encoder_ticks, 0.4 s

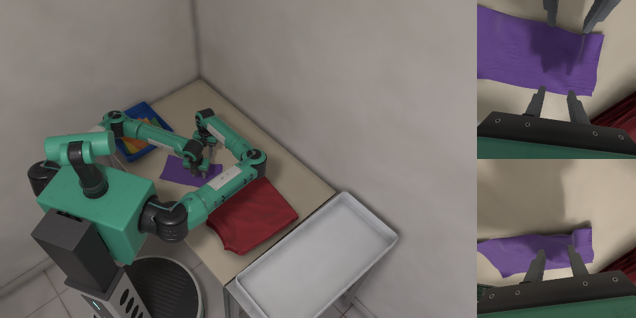R joints 82 27 -94 84 -84 93 48, 593 -128 73, -28 -4 -96, 15 -99 0, 40. L joints 77 -1 -92 93 -109 90 -77, 478 -145 72, 11 1 -99, 14 -99 0, 40. Torso joints 640. Base. Camera -449 -680 1543, 58 21 -79, 34 -94 0
2984,2358,980,3003,1090,3103,2599,40,2926,2038,1003,3110,803,3075,1169,40,640,0,0,2048

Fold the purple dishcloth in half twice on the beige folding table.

2976,2275,984,2979,1090,3096,2660,44,2927,2146,995,3224,802,3072,1179,44,640,0,0,2048
